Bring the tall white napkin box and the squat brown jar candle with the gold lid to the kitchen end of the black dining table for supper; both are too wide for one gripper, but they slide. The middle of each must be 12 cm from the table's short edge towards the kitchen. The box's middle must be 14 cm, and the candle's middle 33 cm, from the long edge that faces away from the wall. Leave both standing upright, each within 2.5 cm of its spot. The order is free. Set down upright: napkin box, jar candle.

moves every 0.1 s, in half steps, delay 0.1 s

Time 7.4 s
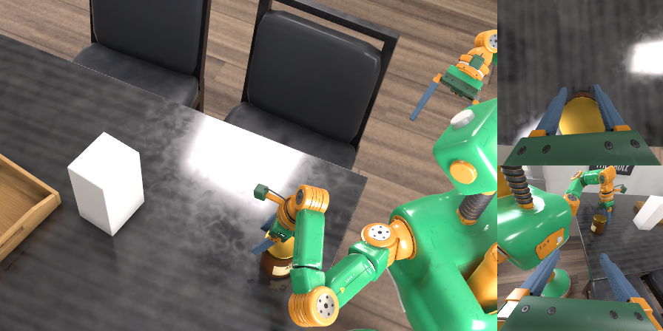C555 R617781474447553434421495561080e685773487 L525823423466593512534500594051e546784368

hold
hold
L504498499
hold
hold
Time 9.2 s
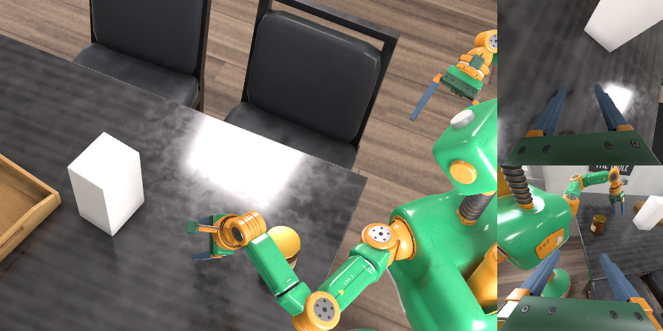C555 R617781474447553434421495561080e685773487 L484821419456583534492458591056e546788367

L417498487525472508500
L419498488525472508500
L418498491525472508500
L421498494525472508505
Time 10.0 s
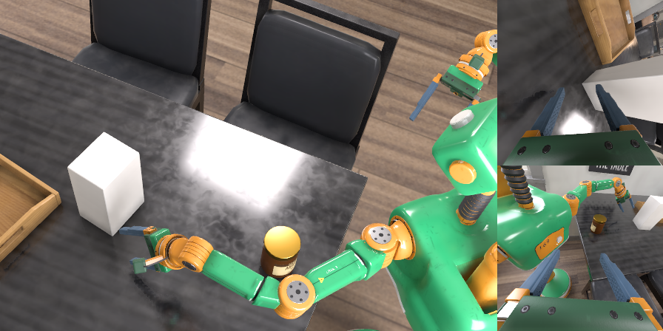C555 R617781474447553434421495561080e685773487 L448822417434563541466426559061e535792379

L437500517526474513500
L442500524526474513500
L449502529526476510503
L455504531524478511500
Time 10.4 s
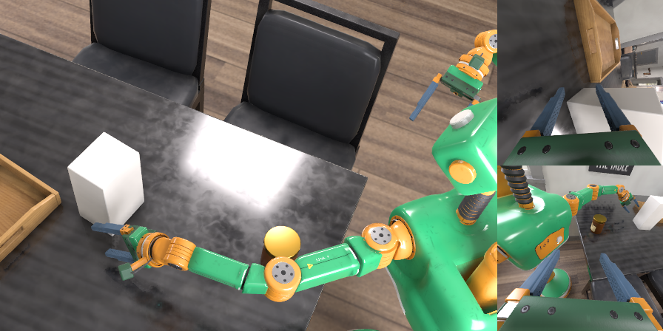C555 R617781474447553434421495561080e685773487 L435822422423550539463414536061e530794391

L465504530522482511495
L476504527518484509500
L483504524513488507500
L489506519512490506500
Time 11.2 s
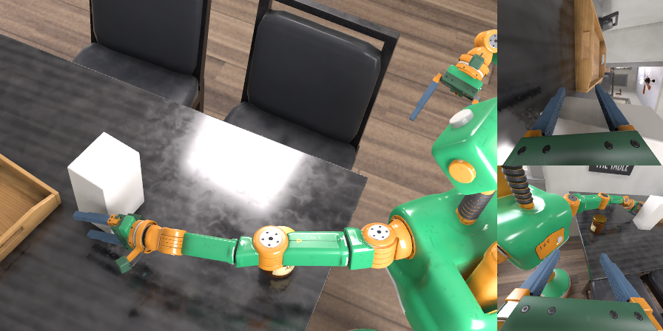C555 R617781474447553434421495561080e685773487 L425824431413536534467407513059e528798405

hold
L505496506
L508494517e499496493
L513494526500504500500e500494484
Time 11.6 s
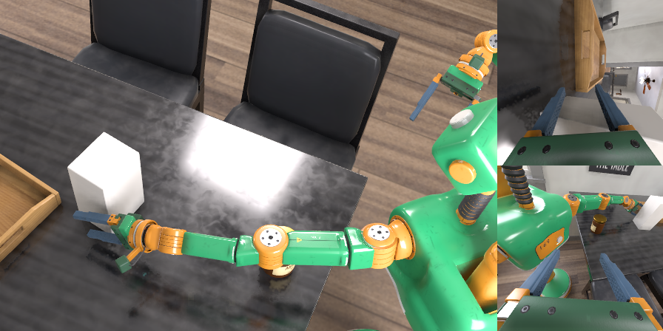C555 R617781474447553434421495561080e685773487 L425824432413536534467407513059e528798406

L515494529500506500500
L516496536500508500500
L521498545502512499500
L526498554500516497500
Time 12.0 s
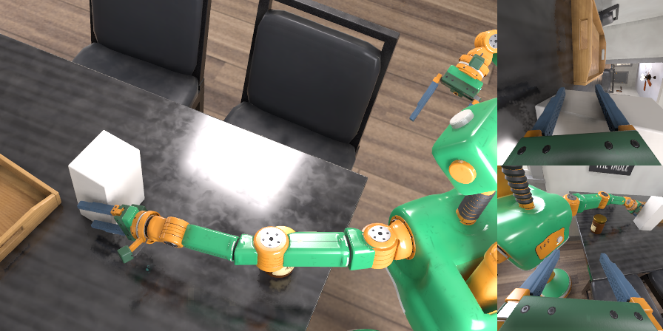C555 R617781474447553434421495561080e685773487 L428823440415536539467407515059e528797405

L528498560499520498500
L529498561499522498500
L532498559499520498500
L536498561499522498500
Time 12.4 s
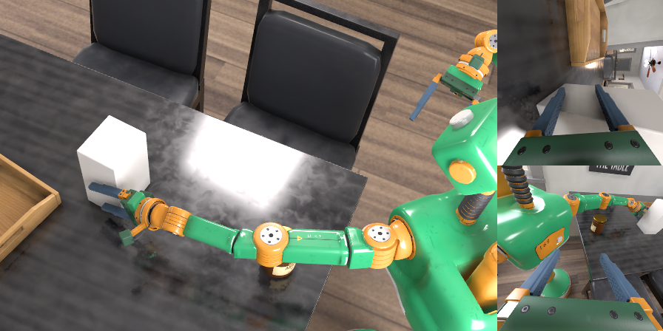C555 R617781474447553434421495561080e685773487 L433824453423538550468408521059e528797408

L538498559499522498500
L541498557499522498500
L542496556500522497500
L546496553500524497500
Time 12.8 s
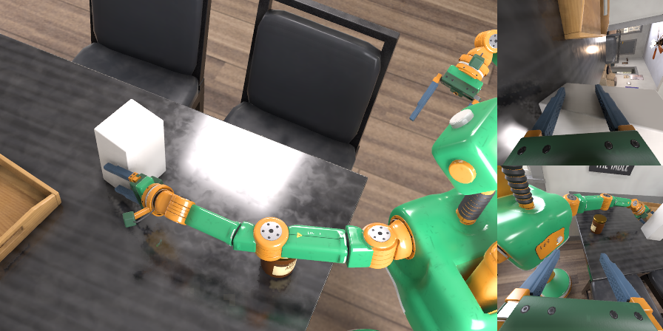C555 R617781474447553434421495561080e685773487 L440823466433540562471408527059e528797411

L547498552499524498500
L549498551497522500500
L550496547499522498500
L554496544499524498500
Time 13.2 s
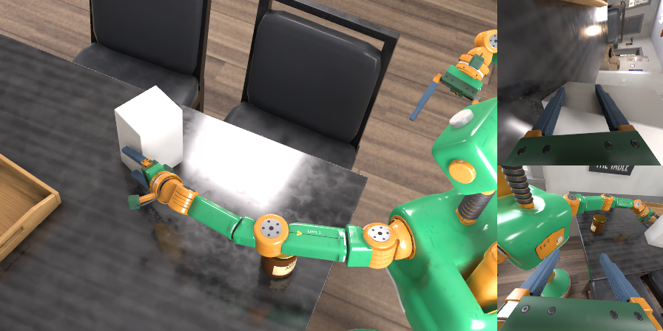C555 R617781474447553434421495561080e685773487 L449823478445542572475409534059e528797412

L556496544499524498500
L557496542499522498500
L556496537497520500500
L554498531497518500500
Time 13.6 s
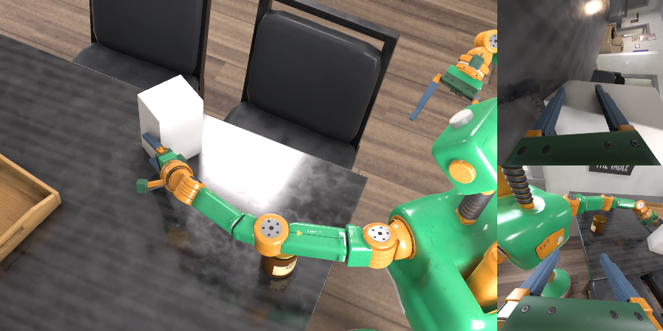C555 R617781474447553434421495561080e685773487 L460823488458544580480410539059e528797412

L549498525499516498500
L544498519499514498500
L538496515500512500500
L527496511500508500500
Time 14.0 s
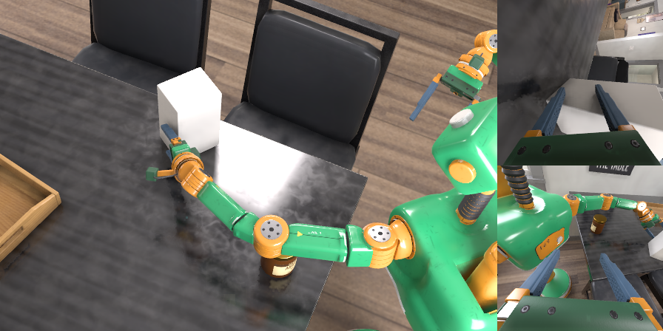C555 R617781474447553434421495561080e685773487 L470823494468545583484411542059e528796410

hold
hold
hold
hold
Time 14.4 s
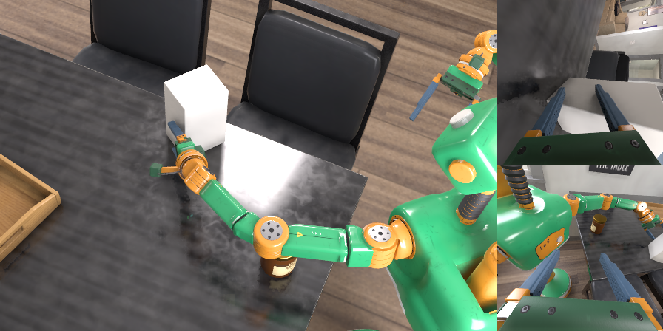C555 R617781474447553434421495561080e685773487 L472823495470546584484411543059e528796411

hold
L506498498
hold
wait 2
L491490479506502501500
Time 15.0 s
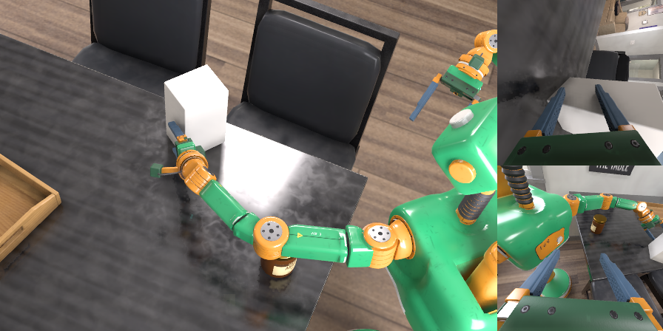C555 R617781474447553434421495561080e685773487 L472823495470546584484411543059e528796410

L482482458512502498500
L496468441522500495500
L521452437532498495500
L551442449535498495500
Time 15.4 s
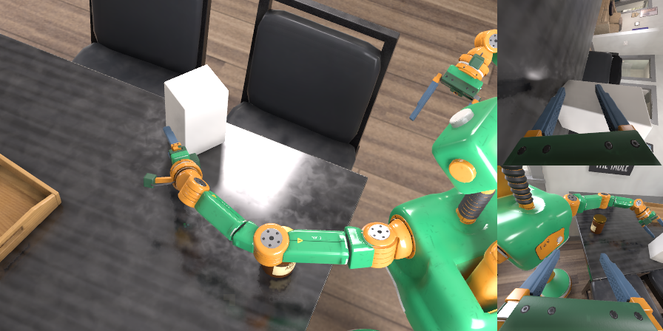C555 R616781474447553434421496561080e685773487 L471818485471535589483407531059e529796397

L577444471533498494500
L593454497529494492500
L598466519524492491500
L599476536517492492500
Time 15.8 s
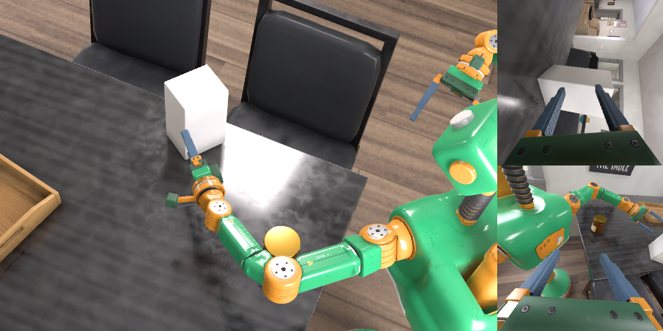C555 R617781474447553434421495561080e685773487 L487807481467515593477403508059e534792382

L596482549512492493500e496508511
L589488559508490494500
L581492568505488493500
L568502578499484493500
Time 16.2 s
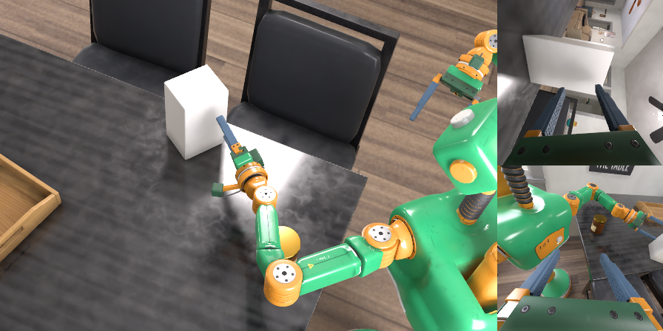C555 R617781474447553434421495561080e685773487 L507804492459510591471404497059e531794390

L553512585493480495500
L528524588486476496500
L504532587480474498500
L479538579477474500500
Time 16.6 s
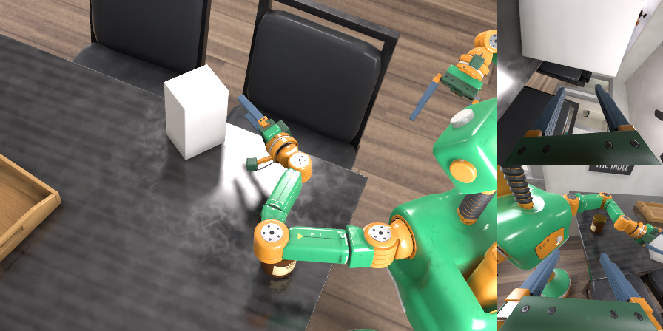C555 R617781474447554434421495561080e685773487 L515808512445518581468405500059e530798420

L459542567477474503500
L442542552477474503500
L436540542478478505500
L441534529481482505500
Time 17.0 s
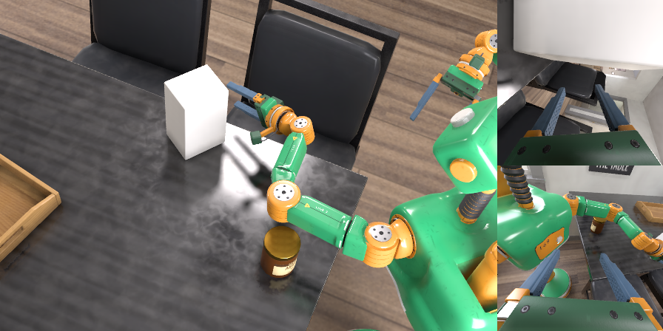C555 R617781474447553434421495561080e686773487 L504817527429530564469405511059e540799440

L448528519485486504500
L458520511490490503500
L465514505490492503500
L479506499494494502500
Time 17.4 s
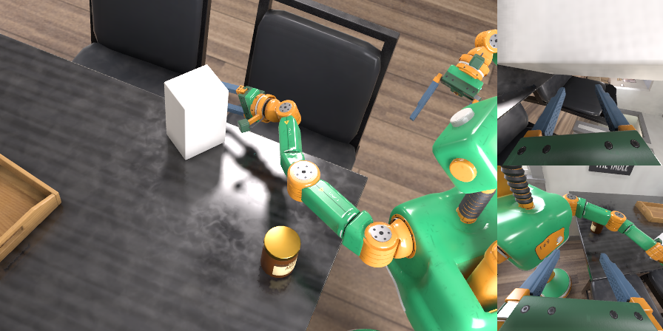C555 R617781474447553434421495561080e686773487 L493823533423535553470406518059e553799452

hold
hold
hold
L499498493
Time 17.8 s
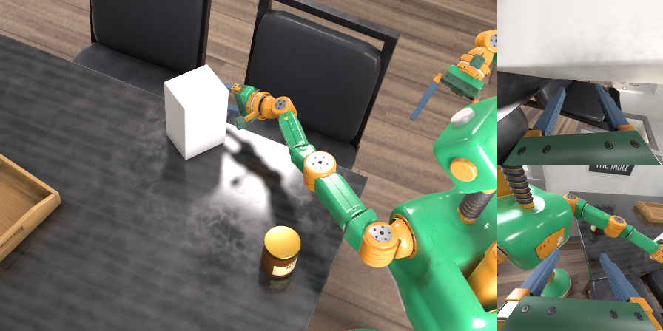C555 R617781474447553434421495561080e686773487 L491824533421535551470406519059e557799455

hold
L500498490
L493498482
L486498473501498502500
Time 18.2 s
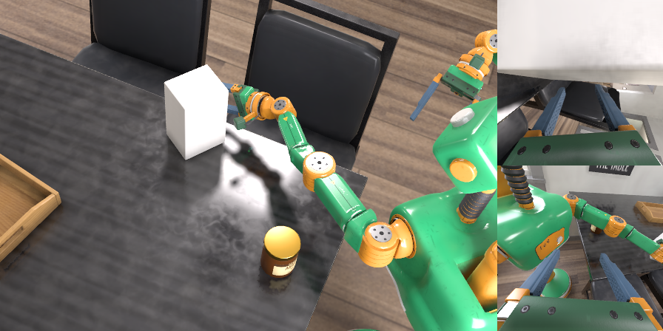C555 R617781474447553434421495561080e686773487 L491824532421535551470406519059e553799452

L480498469500494503500
L479498468500490500500
L474498462500486500500
L467498452500482500500
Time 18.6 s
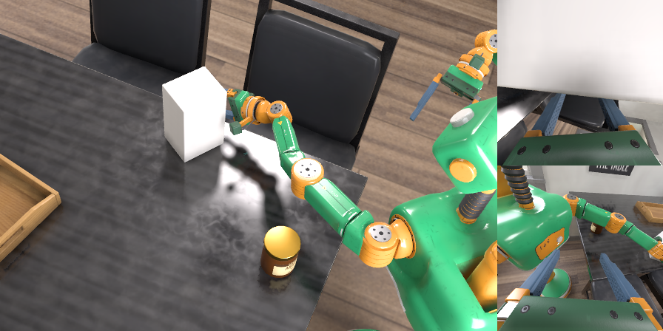C555 R617781474447553434421495561080e686773487 L486824526418535546470406517059e548799449

L465498444501478502500
L465498438501476502500
L468498438500476500500
L471498439500478500500
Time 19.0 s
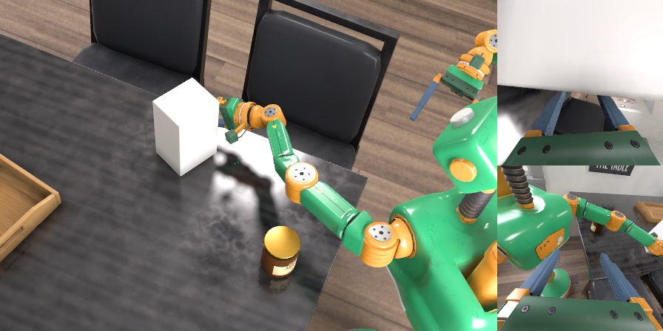C555 R617781474447553434421495561080e686773487 L478824515412534532468406511059e545800446

L471498436500476503500
L473500435500474503500
L477500434500474500500
L482498433500474500500
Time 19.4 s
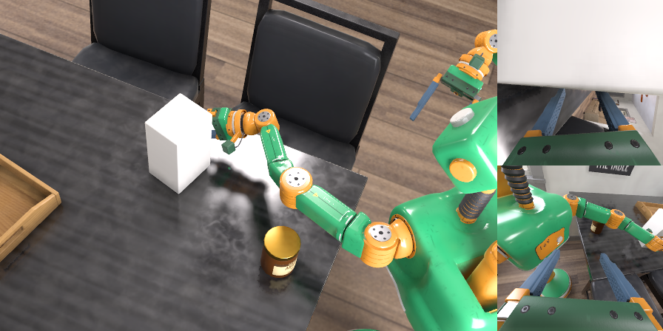C555 R617781474447553434421495561080e686773487 L471824502407533516467406505059e542800443

L482498433500474500500
L484500436500472500500
L491500441498474501500
L495498450498478501500
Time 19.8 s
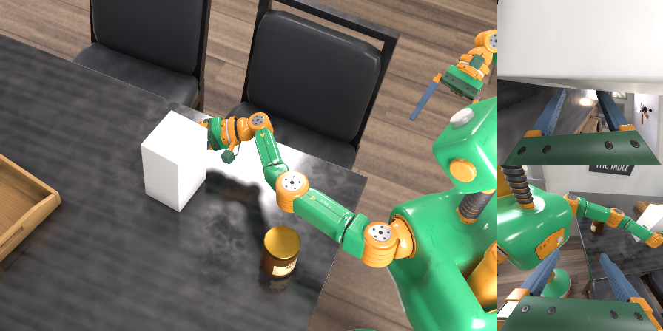C555 R617781474447553434421495561080e686773487 L467824488406533496467406499059e541800442

L496498457500480500500
L500498464501484502500
L502498480
L502498490500496500500
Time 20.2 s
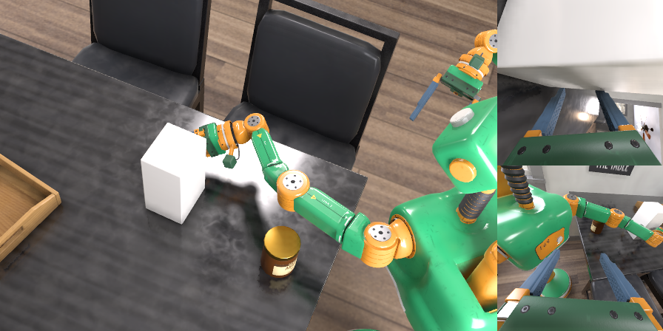C555 R617781474447553434421495561080e685773487 L466824480407532485468405494059e541800442

hold
L505498496500500500500
hold
L502500496
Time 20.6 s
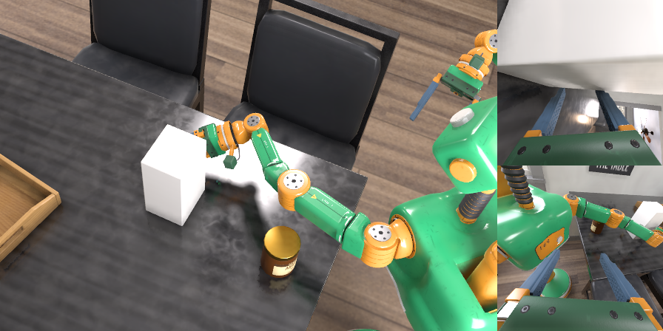C555 R617781474447553434421495561080e685773487 L466823480407533484468405494059e542800442

hold
hold
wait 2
L503498495
hold
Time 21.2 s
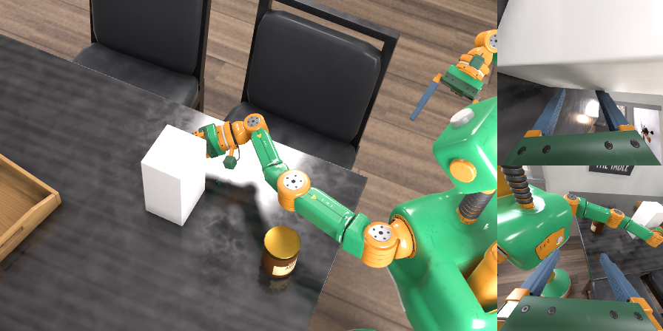C555 R617781474447553434421495561080e685773487 L466824480407533484468405494059e542800442

hold
L503494513497504503500
L504488530494510505500
L509476534490518510500
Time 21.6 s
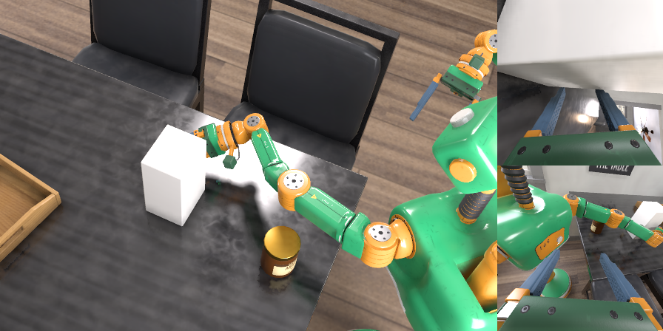C555 R617781474447553434421495561080e685773487 L465823482406531485469405496059e545800446

L514466533486524514500
L513462528483524517500
L513460528483526517504
L513460528480524516500
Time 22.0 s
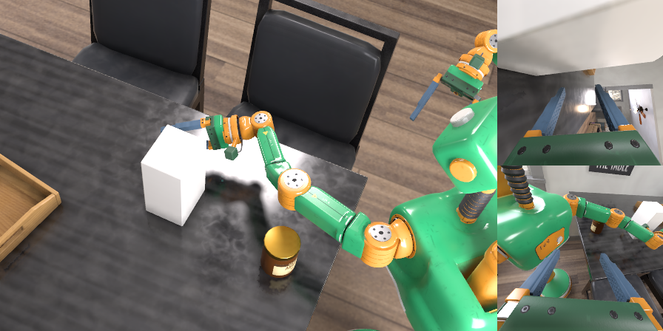C555 R617781474447553434421495561080e686773487 L468816490402520498480403512059e540799441

L513460528478524518500e488484489
L510460528477524516500
L509458527477522516500
L507456525477520516500
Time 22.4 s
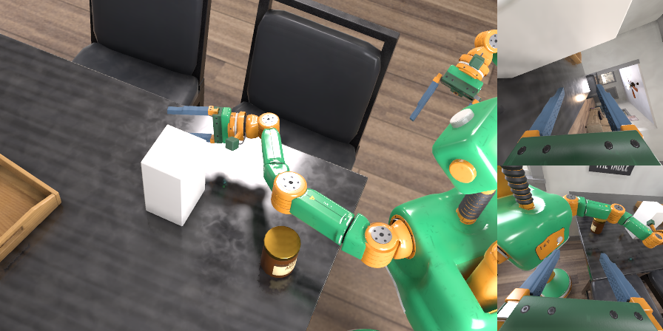C555 R617781474447553434421495561080e685773487 L470808496401510514495405532063e538796438

L506456523476520514505
L505458522473518514500
L504458520473518514500
L501458514473516514500
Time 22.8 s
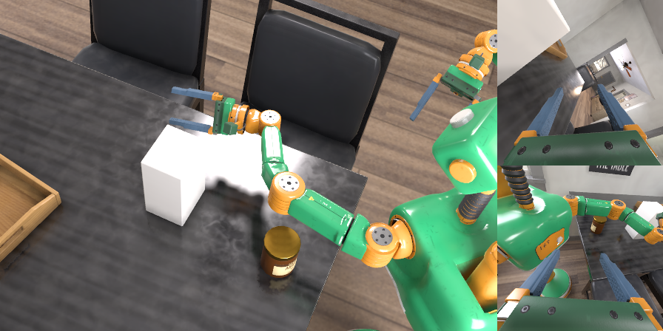C555 R617781474447553434421495561080e685773487 L471798502404503526511414550068e536792435

L500458510472516513500
L498460507470514511500
L497462503470512511504
L495464497469512510500
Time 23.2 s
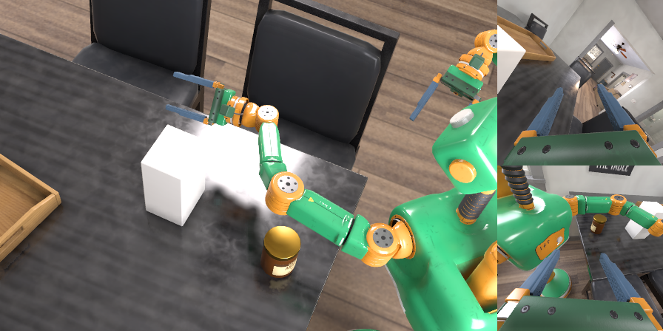C555 R617781474447553434421495561080e685773487 L470790505407503536524429567068e535788432

L492466491468512508503
L489468483468510505500
L490472478467508504500
L486478470466506502500
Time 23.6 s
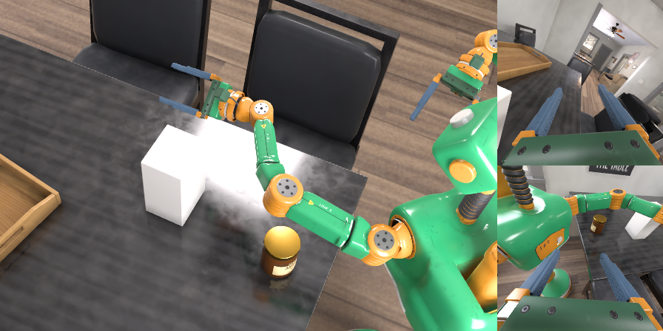C555 R617781474447553434421495561080e685773487 L467783502410509542533449580071e533783427

L484482464466506499500
L482486458465506498505
L481492451466504496500
L480500444467504494500
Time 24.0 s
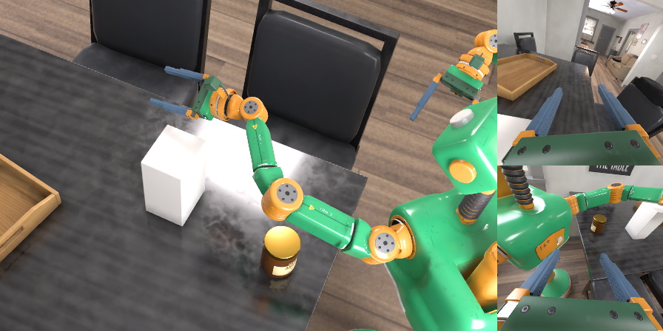C555 R617781474447553434421495561080e685773487 L463780494412522543536472589076e532779422

L479504439467504491497
L478508435470504491500
L481512438472502491500
L483516444477500490500
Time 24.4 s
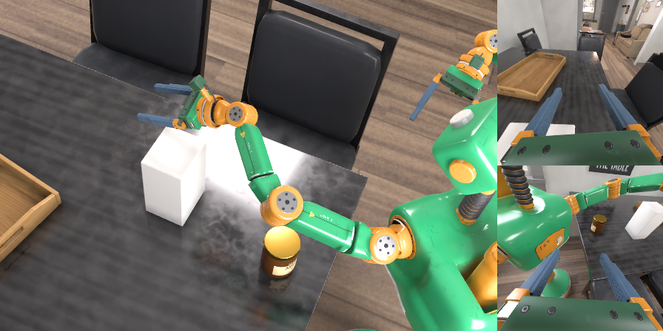C555 R617781474447553434421495561080e685773487 L458781481416538538538491592073e532778416

L488514453481500492500
L490514459484500493500
L492512465487500493500
L498506481
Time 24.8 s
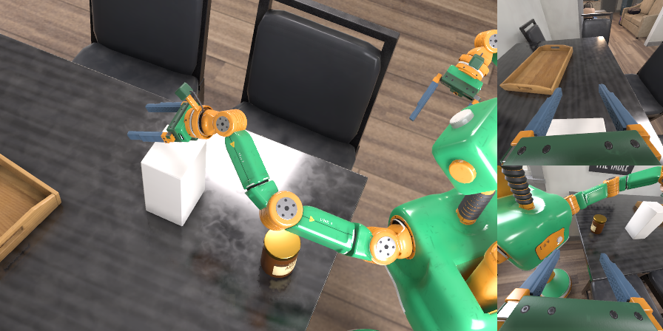C555 R617781474447553434421495561080e685773487 L455785471419549533539501592073e531777415

L502500493
hold
hold
hold
hold
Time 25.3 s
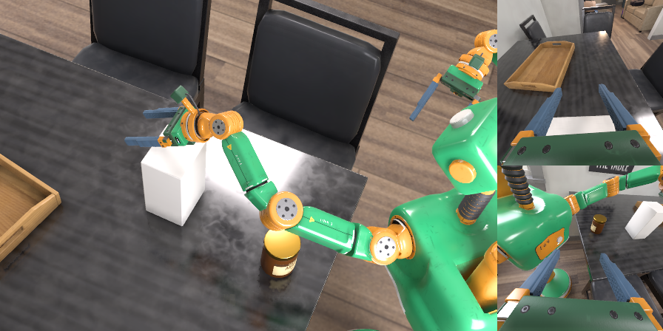C555 R617781474447553434421495561080e685773487 L454785470420550532538503592073e531777415

L504498499
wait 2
L503516500500502500503
L504532499502504499497
L506532495
L511526491503502500500
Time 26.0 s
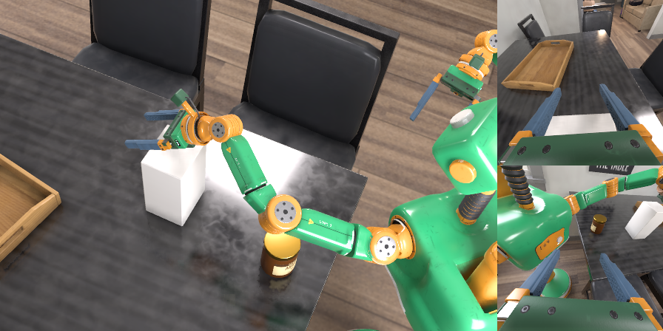C555 R617781474447553434421495561080e685773487 L454790470420550534540502592070e530780412

L516514482503494500500
L520504474502484499500e498498488
L524502466499476498500e501492494
L526500459499470498500
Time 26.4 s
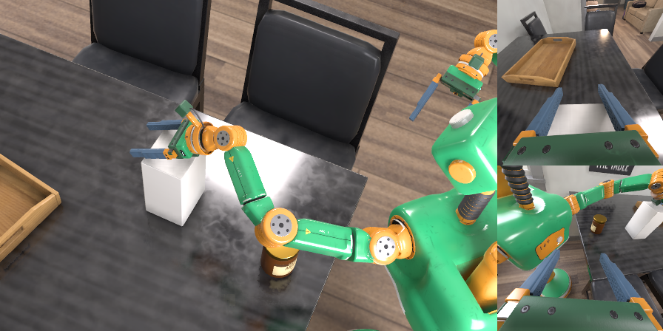C555 R617781474447553434421495561080e685773487 L457793466418550528533501594070e530781407

L530500458500468497500
L536500458500468497500
L540500463500470500500
L540500467500472500500
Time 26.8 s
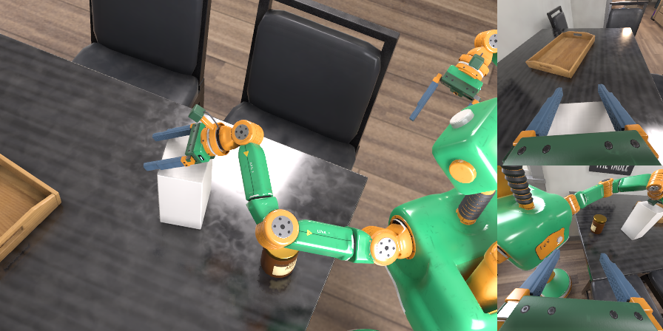C555 R617781474447553434421495561080e685773487 L464793457414550509510500599070e530781406

L543500473499474498500
L545500476499476498500
L547500482499480498500
L550500485500484497500
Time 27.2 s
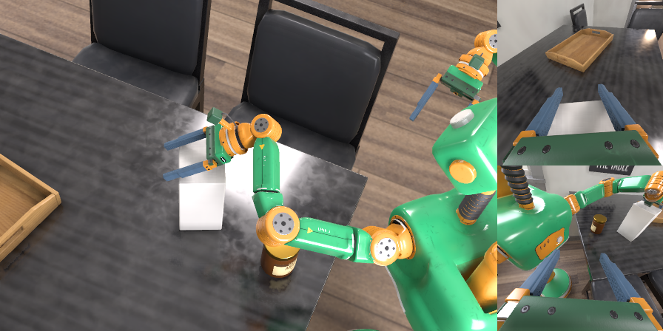C555 R617781474447553434421495561080e685773487 L473793451413549493492500600070e530780409

L549500491500486497500
L550500495499488498500e508476517
L550500498500490500500e516456510
L547500498500492500500e519452508
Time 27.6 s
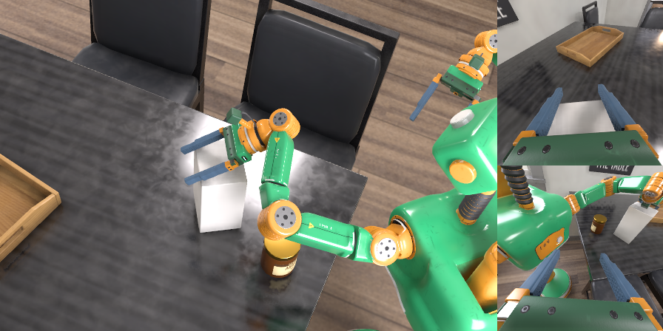C555 R617781474447553434421495561080e685773487 L484793450414549485483500599070e532775411

L541498500500494497500e518462509
L537498501500496497500e516468510
L531500503e515474509
L525500503e512482508
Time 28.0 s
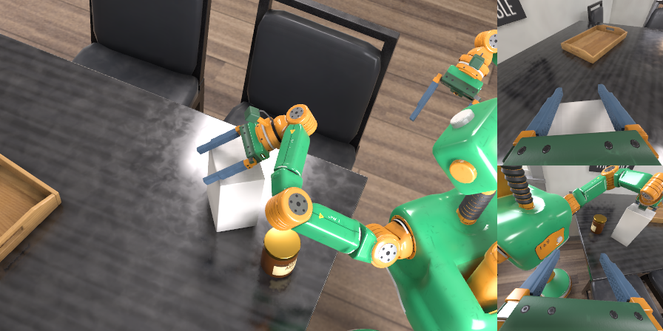C555 R617781474447553434421495561080e685773487 L492793451415550482479500598070e535767412

L517500502e508490507
hold
hold
L517500505500502500500
